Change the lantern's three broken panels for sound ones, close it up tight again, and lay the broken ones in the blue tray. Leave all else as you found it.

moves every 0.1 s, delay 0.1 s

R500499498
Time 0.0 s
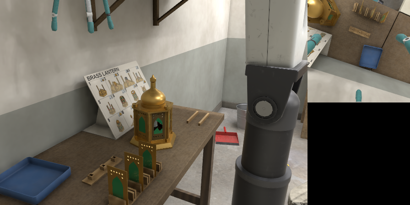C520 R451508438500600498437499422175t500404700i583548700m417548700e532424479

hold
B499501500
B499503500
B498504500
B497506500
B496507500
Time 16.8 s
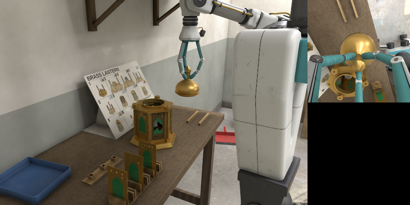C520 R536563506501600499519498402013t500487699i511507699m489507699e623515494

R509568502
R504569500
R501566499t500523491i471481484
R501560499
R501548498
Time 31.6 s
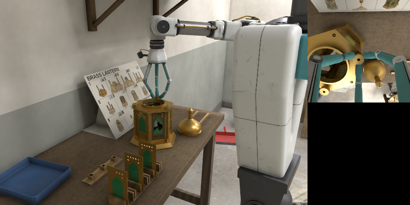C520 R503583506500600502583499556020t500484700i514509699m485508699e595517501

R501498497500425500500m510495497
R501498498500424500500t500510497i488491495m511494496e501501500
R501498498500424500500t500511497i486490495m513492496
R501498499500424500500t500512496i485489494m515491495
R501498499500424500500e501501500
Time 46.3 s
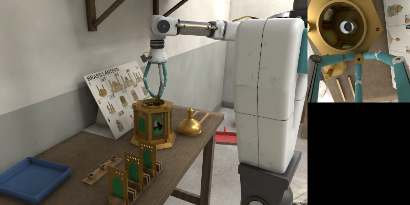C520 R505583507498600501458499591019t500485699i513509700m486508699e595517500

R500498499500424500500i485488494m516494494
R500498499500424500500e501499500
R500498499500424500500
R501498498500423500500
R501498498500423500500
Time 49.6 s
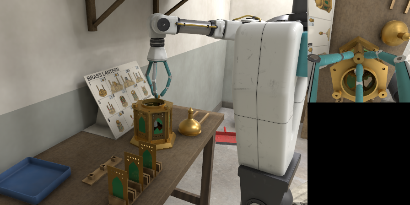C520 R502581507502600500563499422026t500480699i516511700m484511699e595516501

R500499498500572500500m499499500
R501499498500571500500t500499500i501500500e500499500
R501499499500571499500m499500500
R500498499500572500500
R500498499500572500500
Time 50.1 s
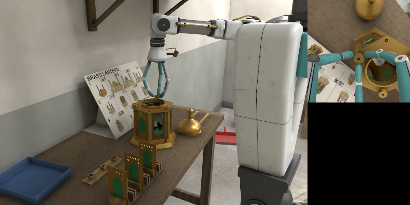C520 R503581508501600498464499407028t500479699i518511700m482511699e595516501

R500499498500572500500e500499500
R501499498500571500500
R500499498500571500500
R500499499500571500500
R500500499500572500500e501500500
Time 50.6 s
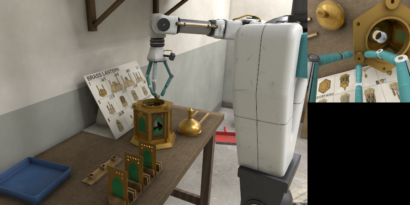C520 R504581508499600498401499485029t500479699i518511700m482511699e595516501

R500501499500572500500
R500501498500572500500
R500501498500568500500
R500501498500548500500
R500500498500526500500
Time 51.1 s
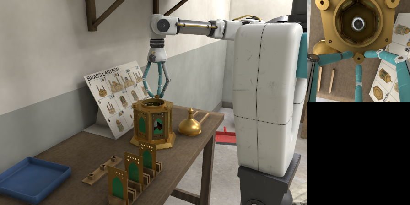C520 R505582507498600500437499578029t500479699i518511700m482511699e595516501

hold
hold
hold
hold
Rt500504500i495497500m504497500
hold
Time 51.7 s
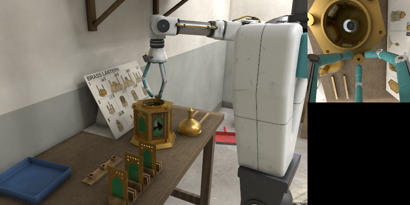C520 R505582507498600500456499590029t500479699i518511700m482511699e595517501

Rt500504500
Rt500499500i499499500m504498500
R501499499500487500500t500502499i497498498m503499499e503497499
R501499499500465500500t500507498i490494496m508495497
R500499498500445500500t500510497i487492495m511494495
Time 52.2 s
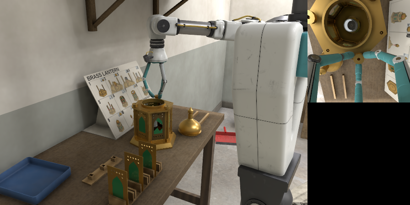C520 R505582507498600500450499586021t500482699i515509700m486508700e595517501

R500499498500433500500t500507498i489492496m509496497
R500498498500429500500t500506498i489490495m512496496
R500498498500428500500t500507498i488489495m513497496e503500500
R500498498500428500500t500508497i487488494m515496495
R500498498500428500500t500509497i485488494m516495495
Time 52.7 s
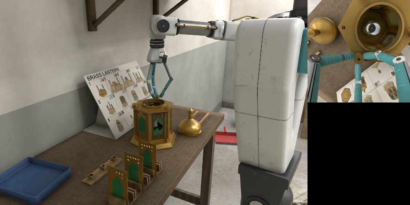C520 R504582508499600498400499508019t500484699i513510699m486506699e595517500

R500498498500427500500t500510497i485487494m517495494
R500498498500427500500e502500500
R501498498500428500500
R501498498500428500500m518496494
R501498498500428500500
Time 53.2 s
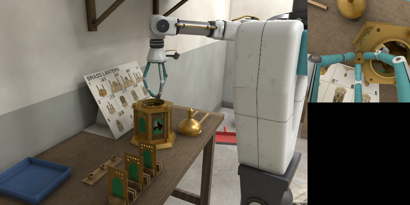C520 R503582508501600498444499417018t500485698i513509699m486507699e595517500

R501498498500428500500e501500500
R501498498500428500500
R501499498500428500500
R501499498500428501500e502500500
R501499499500428501500
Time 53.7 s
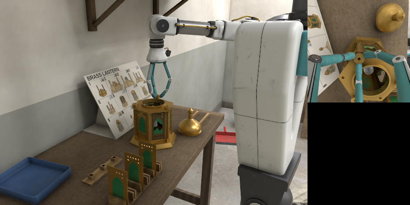C520 R502582507502600499545498411018t500484698i514508700m488508699e594517501

R502498499500428500500i483489493m516496495
R501497500500427500500
R501496500501440500500e501499500
R501494500500463501500
R501493500
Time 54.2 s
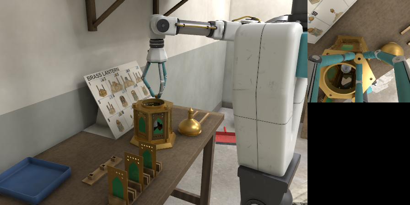C520 R502582506502600501599498488018t500484698i515508700m488508699e595517501

R501495500500495500500
Rt500506498i486494495m509498497
hold
Rm508497497
R500498498i484492494m509497497
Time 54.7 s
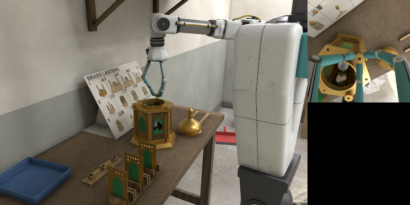C520 R503581506502600501600499497019t500485698i515509700m488509699e595516501

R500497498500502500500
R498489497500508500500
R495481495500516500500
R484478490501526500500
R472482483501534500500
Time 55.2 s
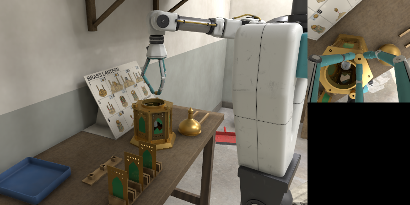C520 R502577506501600501599499485019t500485698i515509700m488509699e594515501

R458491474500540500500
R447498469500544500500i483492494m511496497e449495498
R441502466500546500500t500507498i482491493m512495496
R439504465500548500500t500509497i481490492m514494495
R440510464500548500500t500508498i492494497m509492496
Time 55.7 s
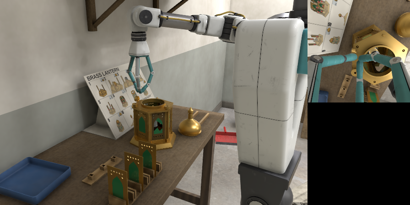C520 R482575496502600500573498432001t500490697i503502695m494506697e577513500

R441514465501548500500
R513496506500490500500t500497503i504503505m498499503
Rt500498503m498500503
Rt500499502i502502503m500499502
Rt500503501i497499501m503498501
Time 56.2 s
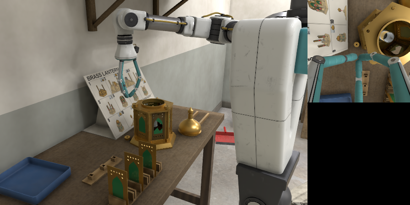C520 R475576492503600500559498419004t500490699i506503699m493504699e565514498

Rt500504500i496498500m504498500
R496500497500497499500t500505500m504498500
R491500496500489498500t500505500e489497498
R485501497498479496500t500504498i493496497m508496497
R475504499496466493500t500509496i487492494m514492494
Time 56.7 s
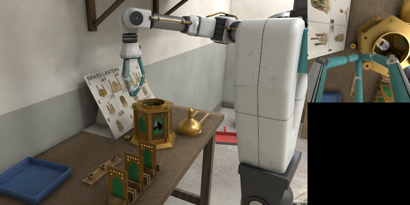C520 R476576493504600499569497428000t500494700i505503700m495503701e568514499

R470507498495458492500t500513495i482489492m518490492
R473513497495460493500t500512495
R481520497496468495500t500512496i483491493
R492530497497480498500
R500540497499490499500t500511496e497517498
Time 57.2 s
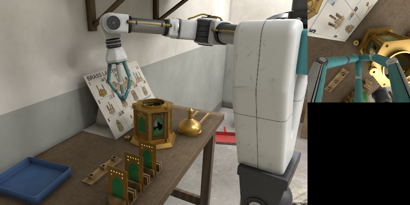C520 R467581492515599497595485472000t500495699i504502700m496502700e551515494

R505547497
R507549497
R508550496
R507547496
R506538496
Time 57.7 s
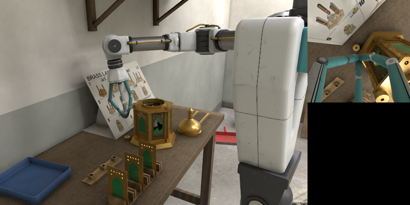C520 R469602491516599497596484477000t500495699i504502700m496502700e552523494

R504526497
R502514498
hold
hold
hold
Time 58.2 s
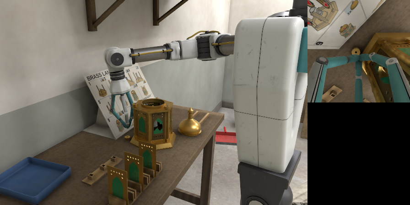C520 R470611491515599497596484477000t500495699i504502700m496502700e553529494

R501505498e499509501
R501511497e500511501
R500518497
R499519497
R500518497
R500516497500500501500
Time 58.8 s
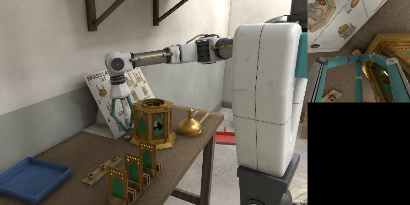C520 R470616490515599497596484477000t500495699i504502700m496502700e553533494

R500510499
R500504499
hold
hold
hold
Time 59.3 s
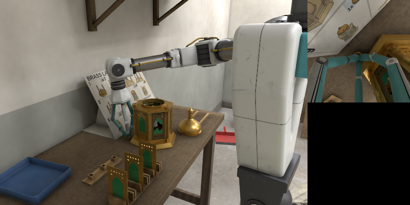C520 R470621490515599497596485477000t500495699i504502700m496502700e553535493

hold
R500500498
R500501498
hold
R501501499
R500501498
R497501493
R493500487
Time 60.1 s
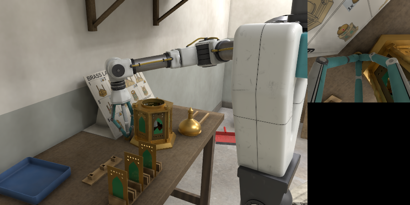C520 R470621490514599497596485477000t500495699i504502700m496502700e553535493

R488500480
R484501475
R482501472i484491493m516491493
R481501472t500507497i489494495m511494495
R481501471
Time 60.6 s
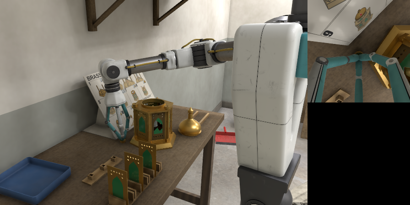C520 R464621482515599497596485477000t500495699i504502700m496502700e548536491

R481501471
R482501471t500507498
R483501472
R485501476
R488501480
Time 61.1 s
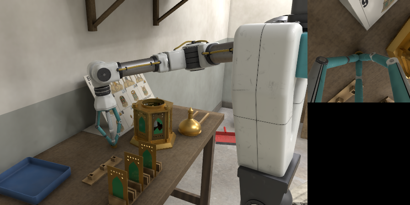C520 R457621471515599497596485477000t500495699i505503700m496503700e540538487

R493501487
hold
hold
hold
hold
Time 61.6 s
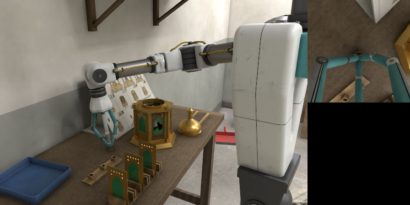C520 R454621467514599497596485477000t500495699i505503700m496503700e536538484

R500490498t500505498i491495496m509495496
R501481498500501500500t500496499i500500498m499500498
R501467499501506500500t500487500i511506499m489506499
R503460500502514500500t500484501i515509500m485509500
R505460502504530499500t500488501i513508501
R507466502505544499500
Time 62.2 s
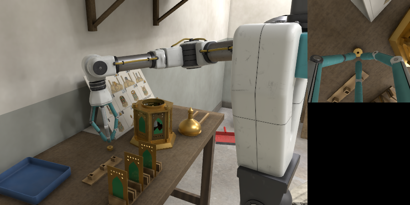C520 R454613468514599497595486471019t500483699i513507699m487507699e537535486

R509471503507556499500e511488508
R510472504508562499500e513486509
R510471505508565499500
R511472505507566499500
R510472504507566500500
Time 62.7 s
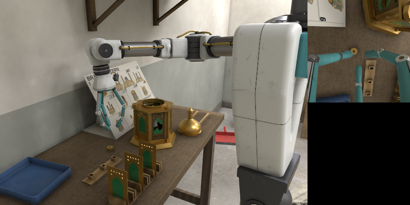C520 R458600470512599496547491412032t500478700i519511700m480511700e542529489

R511473504506566500500
R511473503506566500500e513489507
R511472504505566500500e513488507
R511472504505566500500e514486507
R511473504505566500500
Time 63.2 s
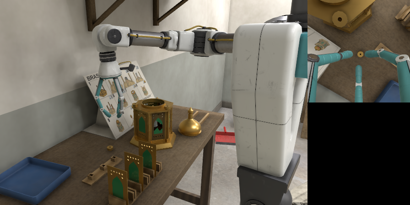C520 R463588474508600496454500411032t500478700i519511700m480511700e548525493

R513475505504567500500
R514478506504567501500
R517483508504567501500
R520487509503566501500e524495508
R522490511503566501500e526496508
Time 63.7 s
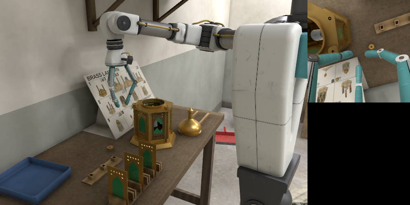C520 R469579477503600497401502488032t500478700i519511700m480511700e554521496

R524492512502566501500e528496508
R523494512502563501500e527497507
R521495511501558501500
R517496508501547501500
R513496505500534501500
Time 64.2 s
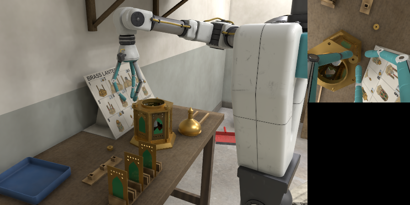C520 R479576481499600500432500573032t500478700i519511700m480511700e565519499

R507497503500520501500
R503498501
hold
hold
hold
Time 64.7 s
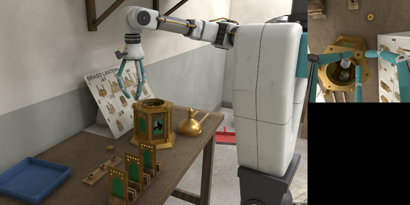C520 R482575483498600500458499591032t500478700i519511700m480511700e570519500

R501507498501500500500
R502515498501501500500
R502521499
R501520499
R500514499
R500506498
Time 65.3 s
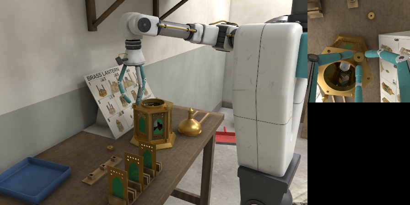C520 R482581483498600501459498591032t500478700i519511700m480511700e570522500

hold
hold
hold
Rt500503500i498499500m503498500
Rt500505500i496497500m505497500
Rt500505500
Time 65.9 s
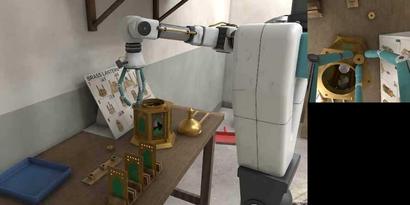C520 R482583483498600501459498591029t500479700i519511699m482511700e571523500

Rt500505500i496498500m505497500
Rt500505500i496498500m505497500
Rt500501500i495498500m501499500
Rt500504498i495497498m506496497
Rt500511496i487493495m514492494
Rt500516494i482490492m520489491
Rt500512496i486492494m516491494
R500498499500496500500
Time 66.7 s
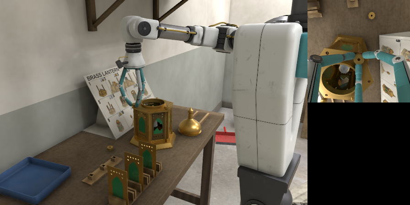C520 R482583483498600501459498591018t500485699i514507699m486508699e571523500

R500498499500478500500i486493495
R500498499500456500500e500499500
R501498499501439500500
R501498499501432500500
R501498499501431500500e504498501
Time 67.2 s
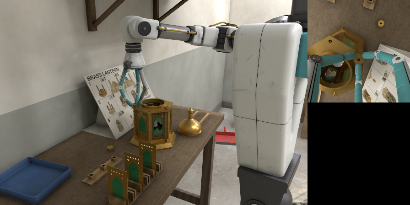C520 R482583483498600500420498560018t500485699i514508699m486508700e571523500

R501499500500430500500t500513496i484491494m518490493
R500498500500430499500t500515495i482490493m520489492
R500498500500430499500t500516495i480489492m522487491
R500498499501430500500e502499500
R500498499500430500500
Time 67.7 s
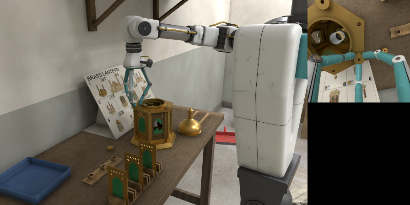C520 R482583485499600498407499463018t500485699i514507699m486508699e571522500

R500498499500430500500
R500499499500430500500
R500498499500430500500e501500500
R500498499500430500500
R500498499501430500500
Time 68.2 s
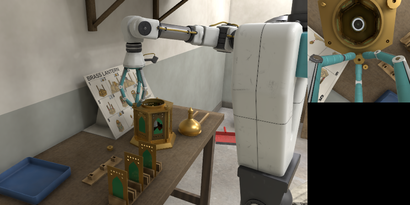C520 R481583485501600498483498401018t500486699i513508699m486508700e571522500

R500498499501430500500e500499500
R500498498500430500500
R500498498500430500500
R500498498500430500500m523489491e500500500
R500498498500430501500
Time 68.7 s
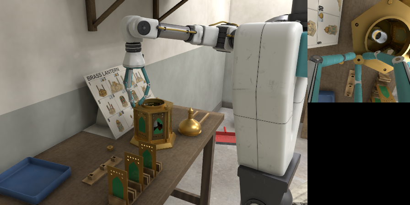C520 R480583484502600500575498434018t500485699i512508699m485507700e571522500

R500498498500430501500
R500498498500433500500e500499500
R500498498501452500500
hold
R501498498500491500500
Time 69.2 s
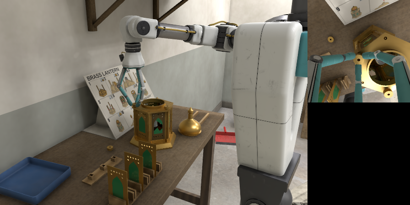C520 R480583482501600501598498518018t500485699i513508699m485508700e570522500

hold
Rm524489490
hold
R501498498500501500500t500508498i490494497m512494496
R501498498500503500500t500501500i499500500m500499500
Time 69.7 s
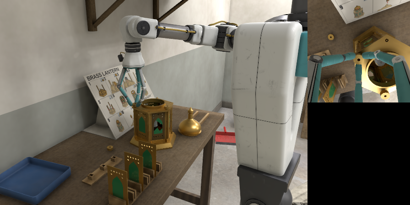C520 R480583482501600501598498522018t500485699i513507699m486508700e570522500

R501497498500517500500t500499500i500501500m499500500
R501496498500540500500t500499500i501501500m498501500
R501495498500560500500t500498499i501501499e503497501
R501496498500571500500t500498499i501502499m498501499
R500496499501574500500t500497500i502502500m497501500
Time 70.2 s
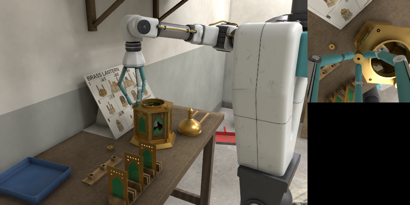C520 R480582483502600500597499474023t500482699i515508699m483509700e571521500

R500498499500576500500t500498500i502501500
R500499499500576500500i502501500m499501500
R500499498500576500500t500499500e501500500
R500499498500576499500
R500498498500576500500
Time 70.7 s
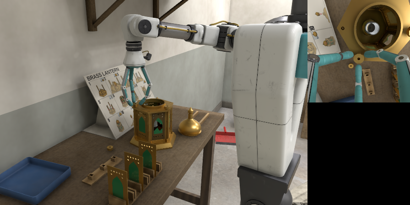C520 R480582484501600499521499402029t500479699i518510699m481510700e571522500

R501499498500576500500e501500500
R501499499500576500500
R500499499500576500500
R500499498500576500500e500500500
R500499498500576500500
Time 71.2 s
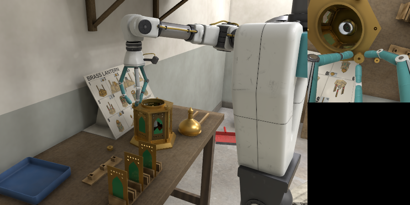C520 R481582485499600498422498438029t500479699i518510699m481510700e571521500

R500498498500576500500
R500499498500576500500e500500500
R500499499500576500500
R500499499500575500500
R500499499500575500500e500501500
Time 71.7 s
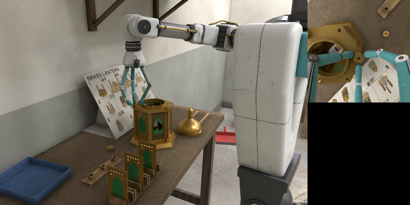C520 R482582484498600500410499543029t500479699i518510699m481510700e571521500

R500499498500576500500
R500498498500576500500
R500499498500576500500e501500500
R500500499500576500500
R500502499500576500500
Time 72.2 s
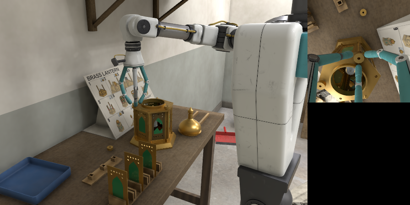C520 R482582483499600501498499600029t500479699i518510699m482510699e570522500

R501503498500576500500e504500501
R501503498500563500500
R501501498501539500500
Rm498502501
hold
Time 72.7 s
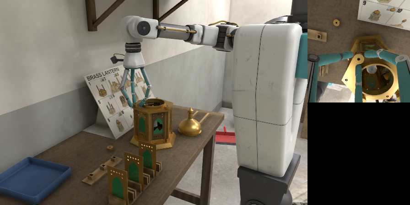C520 R481583482501600502576499565029t500479699i518510699m482510699e571521500

R500498499500501500500
Rm501500500
R500499499t500502501i498499501m503498500
Rt500504501i497498501m505497500
R500499498t500505500i496498500m505497500
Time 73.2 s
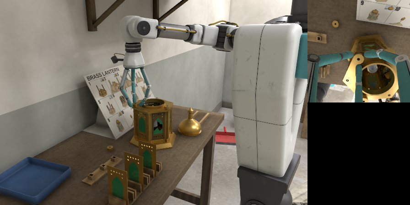C520 R481583482501600502577499564027t500480700i517510700m483510700e571521500

Rt500506500i495497500m505497500
Rt500502500i495497500m501500500
Rt500503499i496498499m504497499
Rt500508497i491495496m510494496
Rt500510496i489493495m513492495
R500499498500496500500
R500498498500475500500
R500498499500451500500
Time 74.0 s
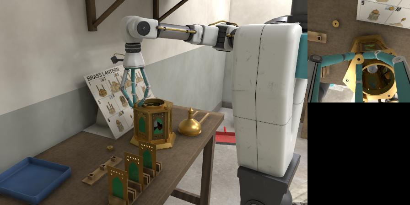C520 R481583482501600502575499566019t500484699i514509700m487508700e570521500

R501498499500433500500
R501499498500427500500e502500500
R501498498500424500500i491491496m513496495
R501498499500424500500t500510497i491486495m517499495
R501498499500423500500t500511496i491484494m519501494
